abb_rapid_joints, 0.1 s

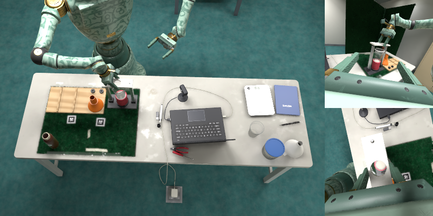R joints 90 40 -95 105 101 -72 24, 501 -104 249, 18 33 -93, 88 -47 0, 55. L joints 73 71 -115 107 -131 -54 35, 409 196 255, 37 -93 2, -93 -37 1, 110. Torso joints 340. Base. Camera 1413 -251 1801, -38 18 -91, 44 90 0
T_ROB_R: MoveAbsJ [90.4,39.9,-94.6,104.7,101.2,-71.9,23.9], vmax, fine, tool0;
T_ROB_R: g_MoveTo 55.1;
T_ROB_L: MoveAbsJ [73.4,70.9,-115.2,107.3,-130.5,-53.7,35.0], vmax, fine, tool0;
T_ROB_L: g_MoveTo 110.0;
Set_torso [340.1];
Set_base [0.0,0.0,0.0];

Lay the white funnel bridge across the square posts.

T_ROB_R: MoveAbsJ [89.3,39.8,-94.8,104.4,99.8,-71.0,23.6], vmax, fine, tool0;
T_ROB_R: g_MoveTo 45.1;
